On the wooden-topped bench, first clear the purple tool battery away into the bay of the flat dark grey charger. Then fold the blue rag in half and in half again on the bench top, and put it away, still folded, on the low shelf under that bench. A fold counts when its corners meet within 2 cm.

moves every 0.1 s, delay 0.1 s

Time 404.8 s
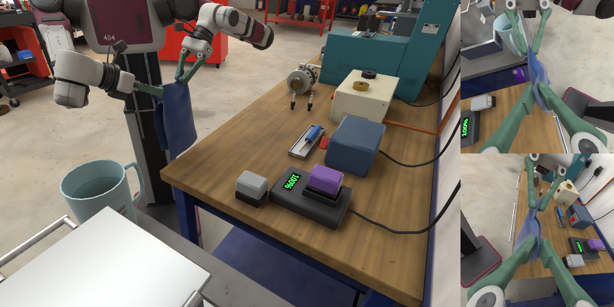C536 R452579429567551555569486429003e385581441 L464578445456571445420496559002e530561510

hold
hold
hold
hold
hold
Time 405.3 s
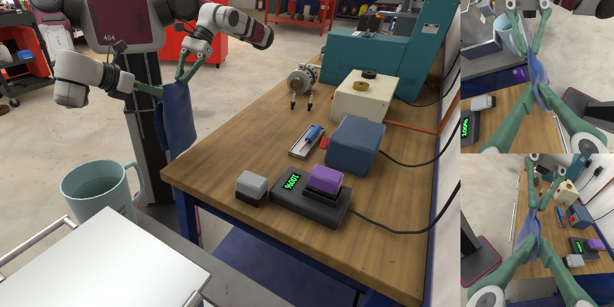C536 R452579429567551555569486429003e385581441 L464578445456571445420496559002e530561510

hold
hold
hold
hold
hold
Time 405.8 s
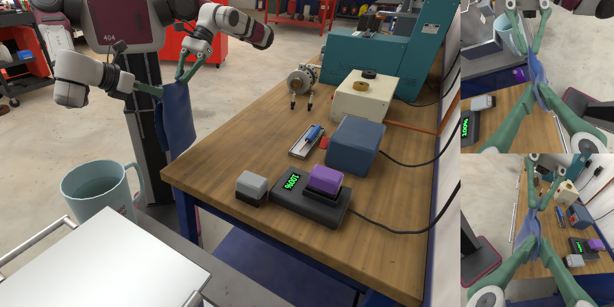C536 R452579429567551555569486429003e385581441 L464578445456571445420496559002e530561510

hold
hold
R494501502501501499500 L495502503500501502500
R489503504501501498500 L490503505499502503500
R488504504502501497500 L488504505499503503500
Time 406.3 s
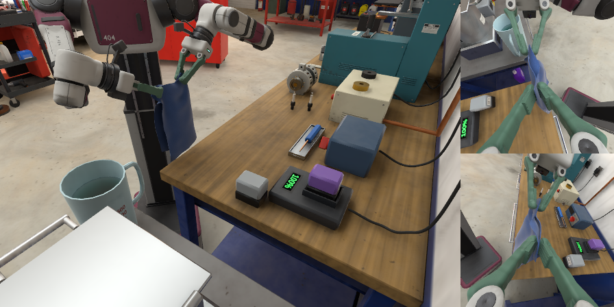C536 R451580429568550554568486428003e383583442 L462579446454570446420494560002e529563511

R488505504502501497500 L488505505499503504500
R488506503502501498500 L489506504499503505500
R489506503502501498500 L491507503499503504500
R491508502502501497500 L492508502499503504500
R492510500502501498500 L493510501498502504500
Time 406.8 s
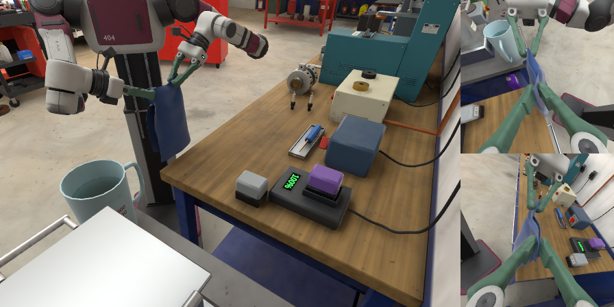C536 R445582431571545554566485426003e379588445 L457581448447565447424491564002e526571513

R493512499 L494514500498500502500
R495515498499500501500 L494517499498498500500
R495517497 L495520498497497499500
R496517497498499502500 L497520498497497499500
R499514497497498505500 L500517498498497499500
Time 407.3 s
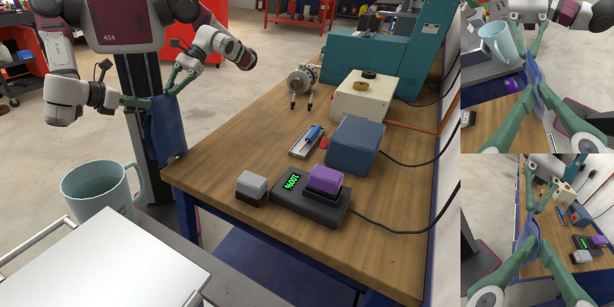C536 R441591430572544554565485426003e376592448 L453591447445560442423492564002e513588522

R502510496496497507500 L503513497499497499500
R509507492494495510500 L509509493499497498500
R515506488493494512500 L515507490499497498500
R519504486492494513500 L520506487499497498500
R521503485492494513500 L522505487499497498500
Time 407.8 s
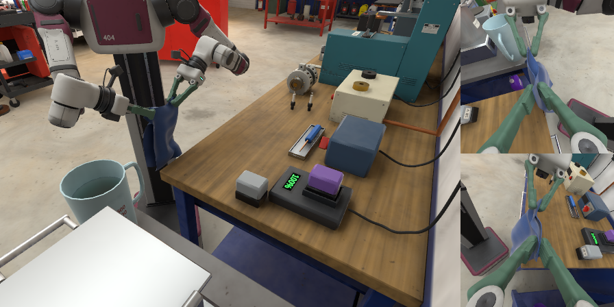C536 R446596426558561554574490433003e383582441 L457597444450560438420495560002e512588525

R520502486492495512500 L521503488499497499500
R517501488492497510500 L519503489500497499500
R515500489491499508500 L517502491500497500500
R514500489491501506500 L515502492500497501500
R513500490491502505500 L514502493500497501500
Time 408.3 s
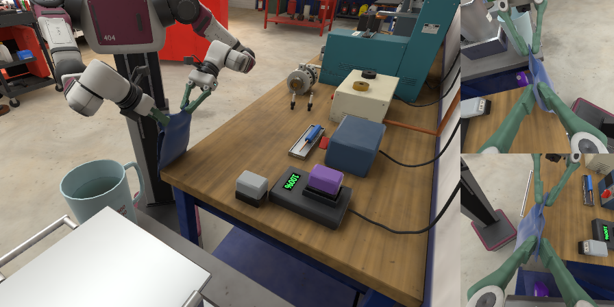C536 R456598420540578547580496440003e394566435 L468599437454560435417496556002e516584525

R513500490492502505500 L513502493500497501500
R512500491492502504500 L512501493500497501500
R511500492493502504500 L512501494501497501500
R510499492494502504500 L511501494501498501500
R510499493494502503500 L510501495500498501500
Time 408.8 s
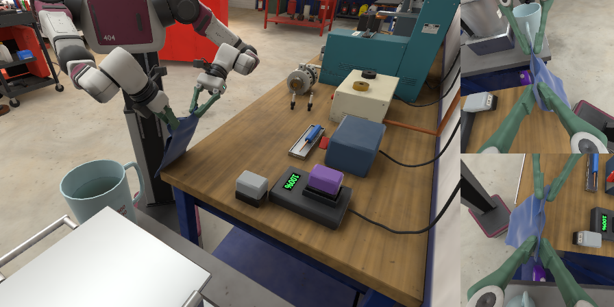C536 R462598415534587536578495438003e399559434 L475599433456559433415494552002e518582524

R510499493494501503500 L510500495500498501500
R508499494494501503500 L509500496
R505499496 L505500498500499501500
hold
hold
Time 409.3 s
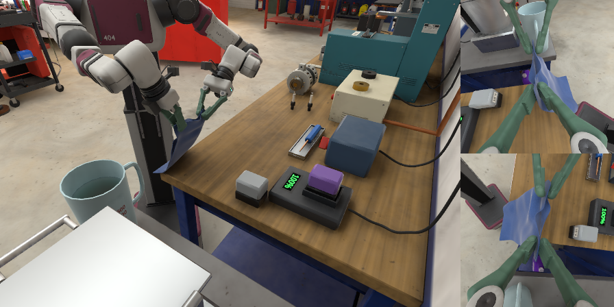C536 R467598413529592527578494437003e403550434 L479600430456559432413492549002e519581524

hold
hold
hold
hold
hold
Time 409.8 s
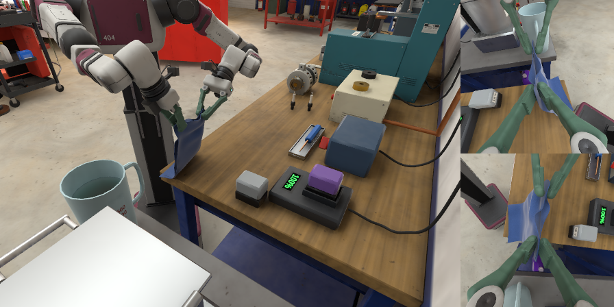C536 R467598412530592527578493437003e403550434 L479600430456558432413492549002e519581524

hold
hold
hold
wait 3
R502502498498499499500 L502502500500500499500
R505505496497498497500 L504505499499500498500
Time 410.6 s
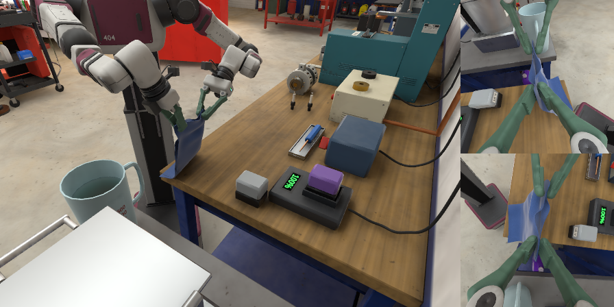C536 R467598412530592526578493437003e403550434 L479600430456558432413493549002e518581524

R506506496496498496500 L505507499498500498500
R506507496496497496500 L505507499498500498500
R507508495496497495500 L505507499498500498500
R507508495496497495500 L506508498498499497500
R507509496495497495500 L506510498497499497500
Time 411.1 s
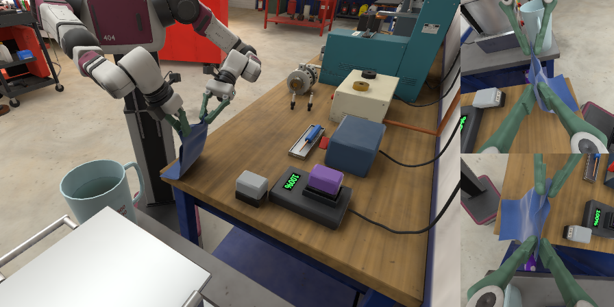C536 R471602411535591522580484442003e404550435 L482603429458557430413497549002e517583525

R507510495494497494500 L506511499497500497500
R508512495495497493500 L506511498497502494500
R508513495496497491500 L506513497496505492500
R508515495496496489500 L507515497496506490500
R507516495496496489500 L507516498496506489500
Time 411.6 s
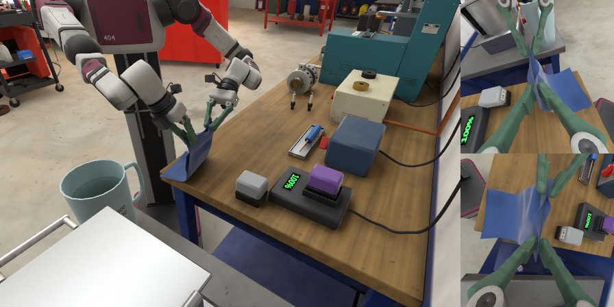C536 R475609408546587517580467450003e403556436 L486610428461556427416511553002e512587526

R504516497497497488500 L504516499496507488500
R500516499498496487500 L501515501495508488500
R495515501498496487500 L495514503495509487500
R491514504499496486500 L490514505495510487500
R486514506499495486500 L487513507495510487500
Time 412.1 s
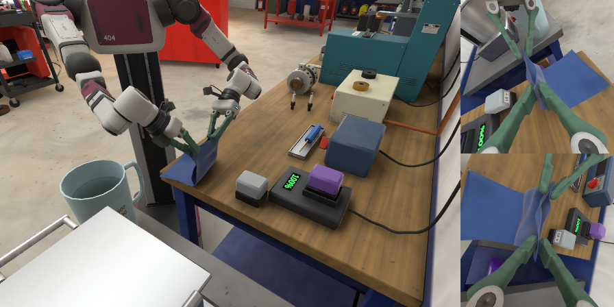C536 R476617408562577517575449458003e398568439 L487618427463558427428532562002e508591527

R484514507499495487500 L485512508495509488500
R485513508499496487500 L484512508496509489500
R486512507500497488500 L486511508496509489500
R487511506502498492500 L488511507496509489500
R489511506503499495500 L489510506497508491500
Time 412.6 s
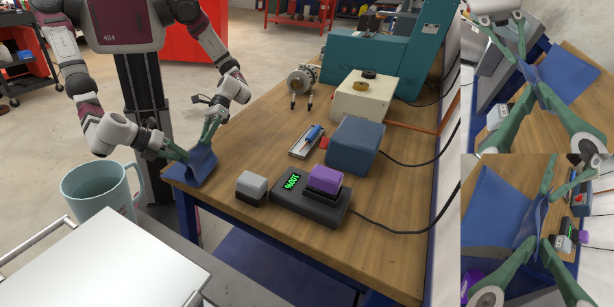C536 R468625412578558522562430464003e387585446 L478626432464559428452554569002e498597531

R490510505504499496500 L490509506498507492500
R490509505504499496500 L491508505498507492500
R491508505503500497500 L491507505498506492500
R491507504503500497500 L491507505498506493500
R491506504503500497500 L492506505498505494500
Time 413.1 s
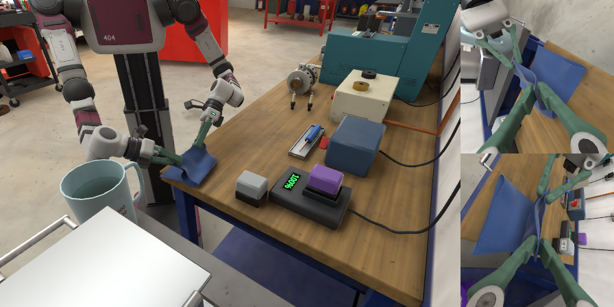C536 R462630415582551526557428460003e383588448 L472630435465562430471564571002e492600533

R492506504503500498500 L493506505498505494500
R492506504502500498500 L493505504498505495500
R493505503502500497500 L494504504499504495500
R496503502 L496503503499502497500
L499501501500501499500
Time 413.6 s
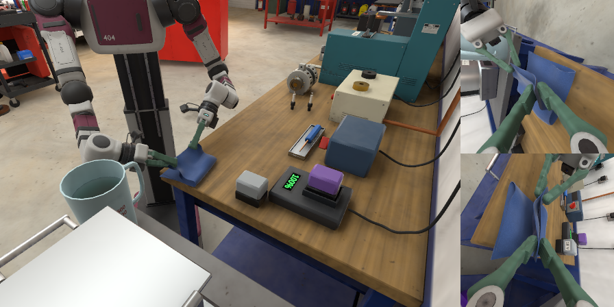C536 R458633417585545528553427457003e381590449 L469633437465563430484569570002e488602535

hold
hold
hold
R498501501500499500500 L498502502498502497500
R495503502499499500500 L496504504497505494500
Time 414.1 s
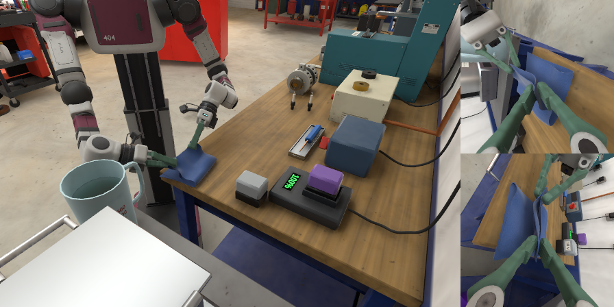C536 R458634417584545529553427457003e381590449 L469633437465563431485569570002e487602535

R493505503 L494506506496507493500
R493506503498499499500 L493507506495508491500
R493505503 L493507507495508490500
R492506503498499499500 L494507507495508491500
R493505502 L495506506496507492500
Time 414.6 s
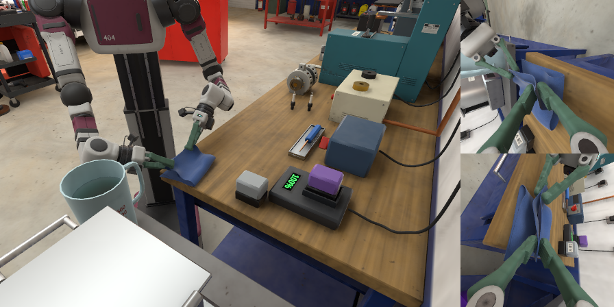C536 R455637419584545529554425460003e379593452 L465637440465562430506576564003e481603538

R495503501 L496505505497506493500
R497502500499500500500 L498503504
hold
R499499498500500500500
hold
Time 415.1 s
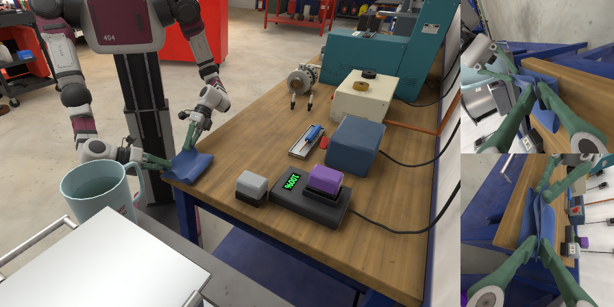C536 R453639420584545529554425462003e378594453 L463639441465561429515578560003e479603539

hold
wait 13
R500498500 L502501503
R501498502 L502501505
R502499503 L503500506
R502499503500500500513 L503500506500500499513
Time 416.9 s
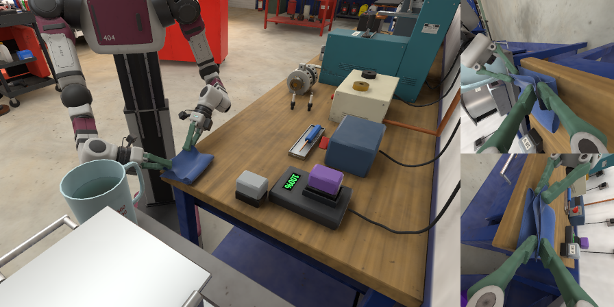C536 R454638421584545529554425462003e378595454 L464639442465561429515578560003e479603540

L502500505
R499498499 L501499503
R499497499 L500497500
R500498500 L499497499
hold
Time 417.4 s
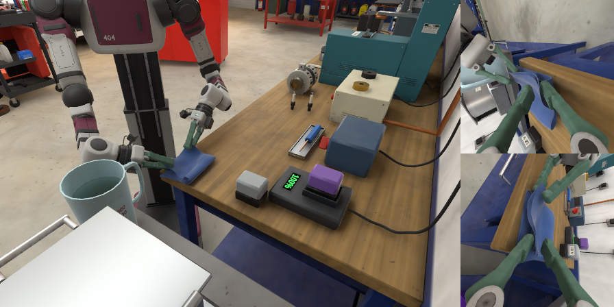C536 R454638421584545529554425462016e378595454 L465638443465562429516578560016e480602542

R499498500 L501499501
R495496499 L503496504
R489494497 L504492508
R484492495 L505489513
R480489493 L507487516
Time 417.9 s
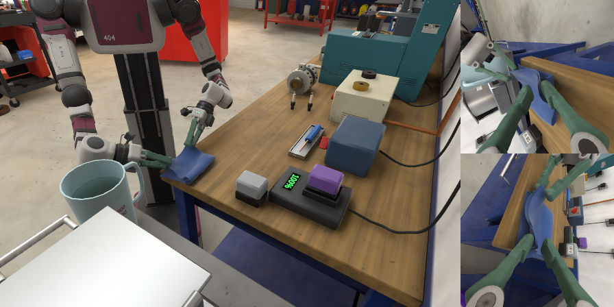C536 R451635420584546529554425462016e375596455 L466635446465562429516578560016e483600545

R476487492 L509484518
R476487492 L509483518
R485492495 L505490512
L501497504
R500500500
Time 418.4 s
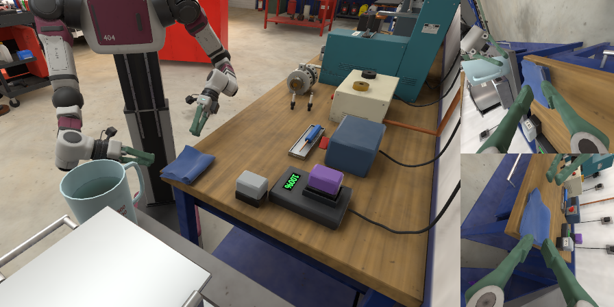C536 R440630417584546529554425462016e369598454 L470628454465562430516578560016e491592552

hold
hold
hold
L499503498500500500509
L497506496
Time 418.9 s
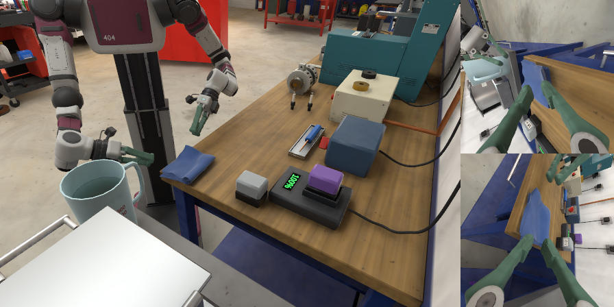C536 R440630417584545529554425462016e369598454 L469629453465562429516578560016e490593552

L494509493
L491512491
L491513490
L492512490
L493510491
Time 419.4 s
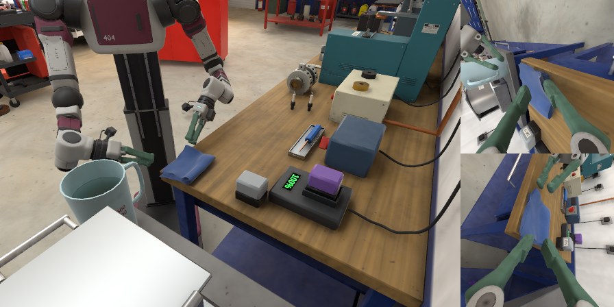C536 R440630417584545529554425462016e369598454 L466635449465562429516578560025e483598548

L494508492
L496505494
L497503496
L498502498
hold
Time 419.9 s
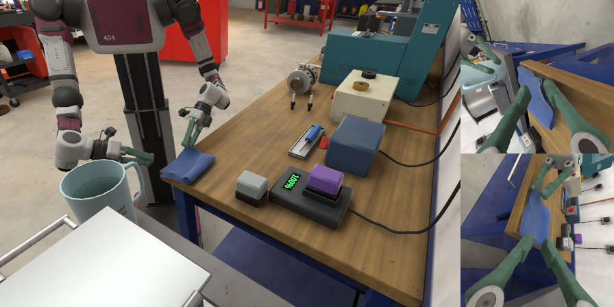C536 R440630417584545529554425462016e369598454 L463638445465562429516578560025e478602544

hold
L500499500500500500475
hold
L500500500
hold
hold
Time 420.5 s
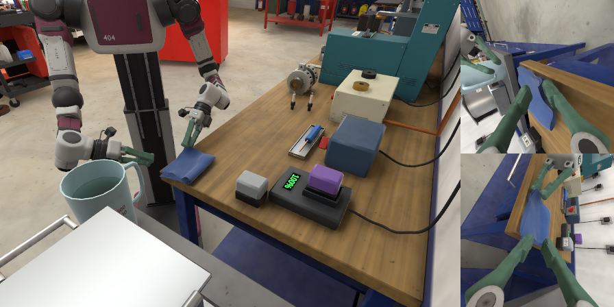C536 R440630417584545529554425462016e369598454 L463638445465562429516578560014e478602544

hold
hold
hold
hold
hold
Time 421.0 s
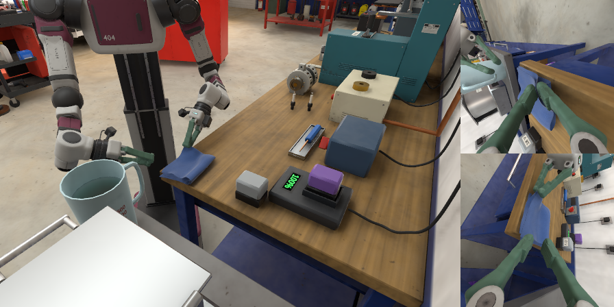C536 R440630417584545529554425462016e369597454 L463638445465562429516578560002e478602544

hold
L499500499
L499501498
L499501498
L499501498
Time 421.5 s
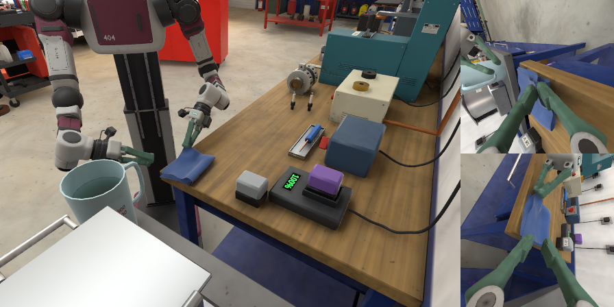C536 R440630417584545529554425462016e369598454 L463638445465562429516578560002e477602543

hold
L499500499
hold
hold
hold
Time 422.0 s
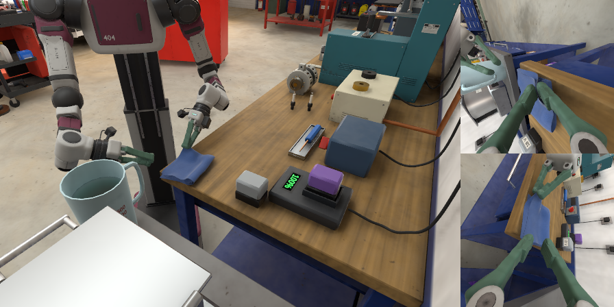C536 R440630417584545529554425462016e369598454 L462639444465562429516578560002e477602543

hold
L500499500
L500498499
L501498497
L501498496
L500499496
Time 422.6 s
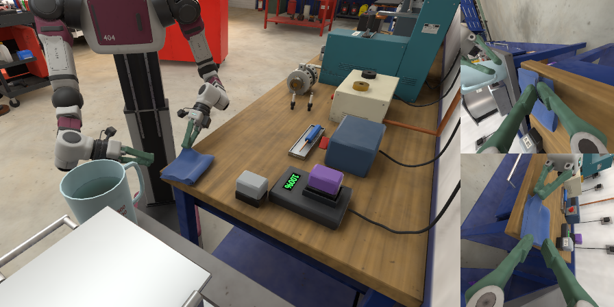C536 R440630417584545529554425462016e369598454 L462638444465562429516578560002e477603542

L500499496
L500499496
hold
hold
L501500500
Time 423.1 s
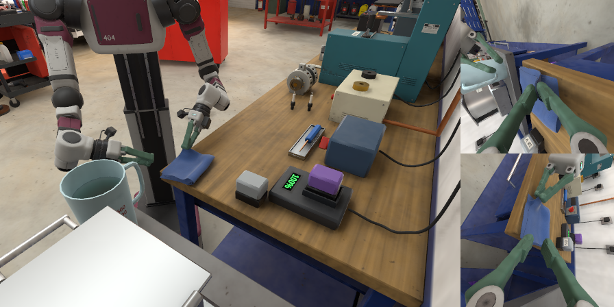C536 R440630417584545529554425462016e369598454 L463637442465562429516578560002e478603540

hold
L500500500
hold
L499501500
L499501499
L499502498
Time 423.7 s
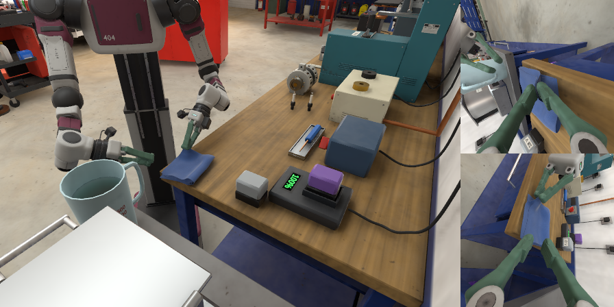C536 R440630417584545529554425462016e369598454 L463638442465562429516578560002e478603540

L499502497
L499502497
L499502497
L499501497
hold
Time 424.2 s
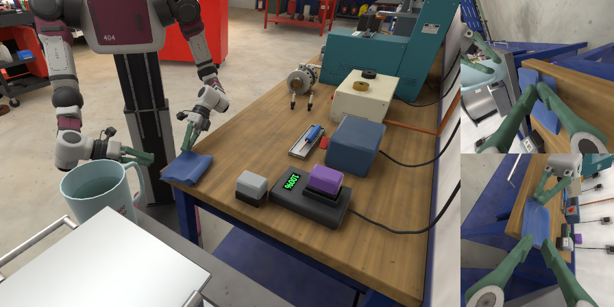C536 R440630417584545529554425462016e369598454 L462639440465562429516578560002e477604538

hold
hold
L500498499501500501500
L501496499501499502500
L501495498501499502500
L501494498501498502500
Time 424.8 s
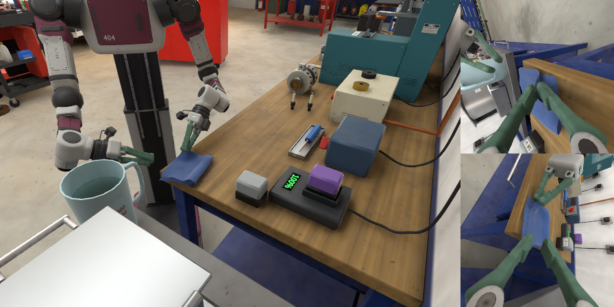C536 R440630417584545529554425462016e369598454 L462638439465562430515578561002e478604538

L501493498501498503500
L501491498501498503500
L502491497501498503500
L502491497502498504500
L502490497502497504500
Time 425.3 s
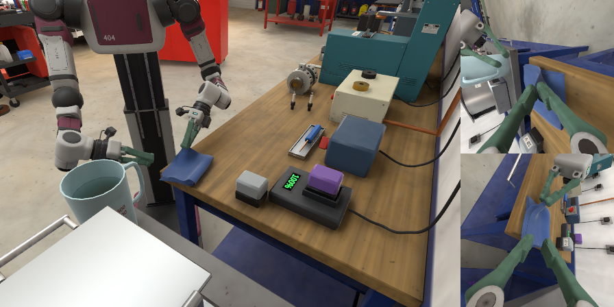C536 R440630417584545529554425462016e369598454 L463634438464561430508577563002e481604536

L502490497501497504500
L503491497501497504500
L503492497501497504500
L502493497501498503500
L502494497501499502500
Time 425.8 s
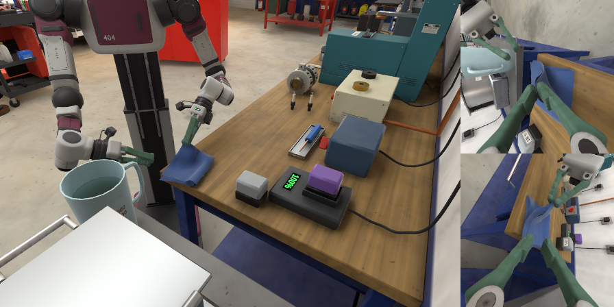C536 R440630417584545529554425462016e369597454 L464628436463560429498575566002e487602534

L501495498501499502500
L501496498501498502500
hold
hold
hold
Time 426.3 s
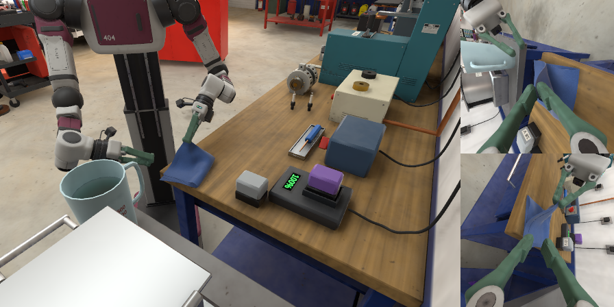C536 R440630417584545529554425462016e369598454 L465626435463560429494574567002e489602533

hold
hold
hold
L500500500
hold
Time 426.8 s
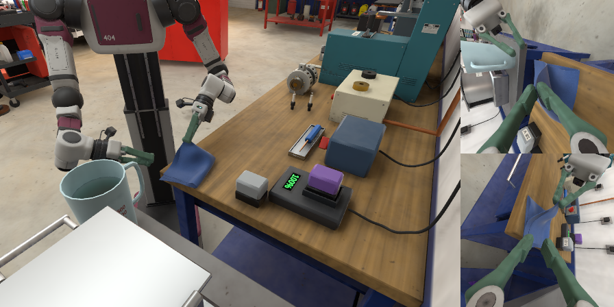C536 R440630417584545529554425462016e369598454 L465626436463560429494574567002e489602533

hold
hold
hold
hold
hold
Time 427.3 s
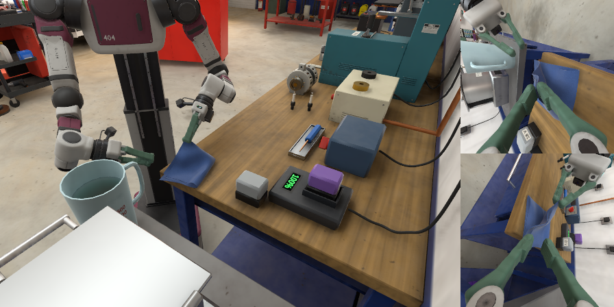C536 R440630417584545529554425462016e369598454 L465626436463561429494574567002e489602533

hold
hold
R500500500500500500518
R502500503502500499500
R504500507504499498500
R505501509506499498500
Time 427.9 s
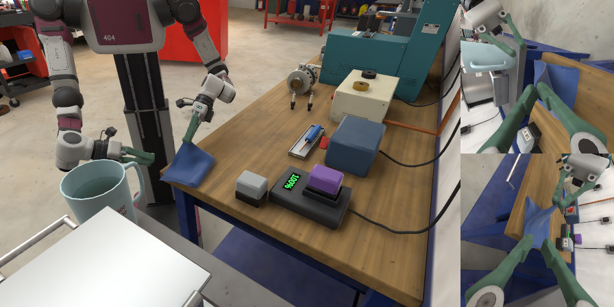C536 R441630418585544530553425460016e369598454 L465626435463560429494574567002e489602533

R506502509507499498500
R507503510508499497500
R509503511508499497500
R511503511508498497500
R512503510509498498500
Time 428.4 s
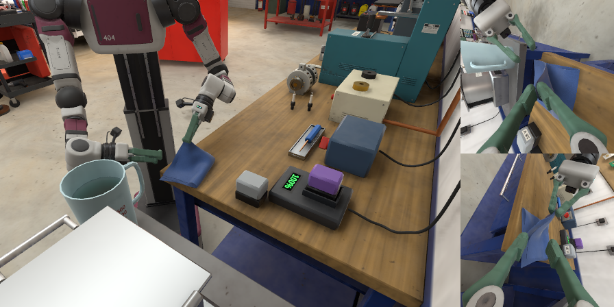C536 R445631423586535538550429451034e372597454 L465626435463560429494574567002e489602533

R512503509507499500500
R512504507505499501500
R512503506504499502500
R510503505504499502500
R509503504503500502500
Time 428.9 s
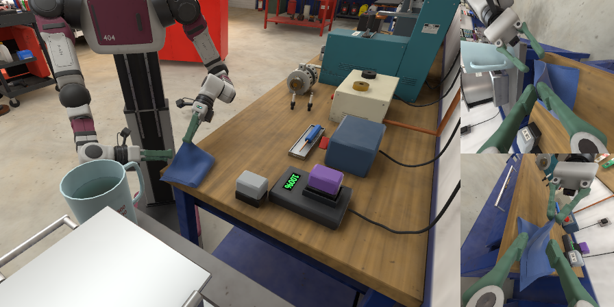C536 R452633428585530544552435444034e378593451 L465626435463560429494574567002e489602533

R508502502502500501500
R504502501
hold
hold
hold
R501500502500499501500
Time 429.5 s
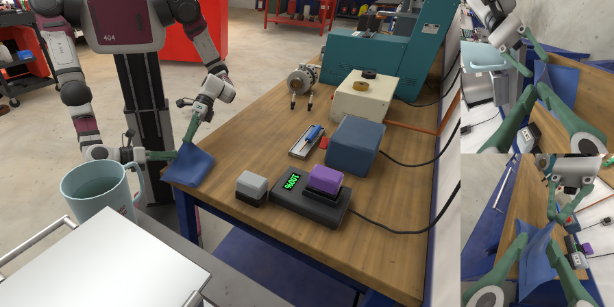C536 R455634429584530545553437443034e381590449 L465626435463560429494574567002e489602533

R503500504500498502500
R505500505499497502500
R506500505498497502500
R508500504498497503500
R509499502497497503500
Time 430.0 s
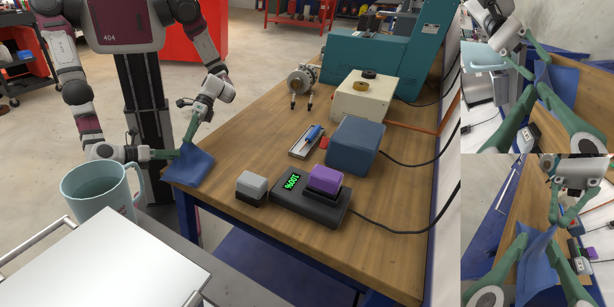C536 R457634431581534548557438446034e382590449 L465626435463560429494574567002e489602533

R509499499496497504500
R509500497495498504500
R508500496495500503500
R506500495497501502500
R505500495498501502500
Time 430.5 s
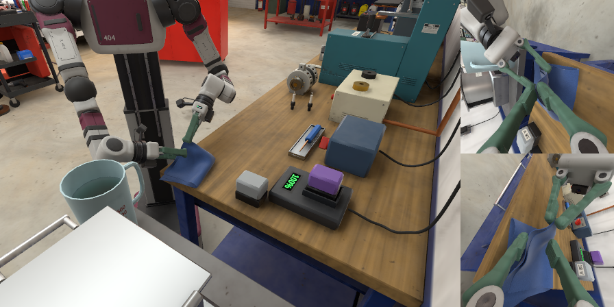C536 R462634430577542548563438453034e386586447 L465626436463560429494574567002e489602533

R504500496498501501500
R502500497
hold
hold
hold
R497500502500499500500
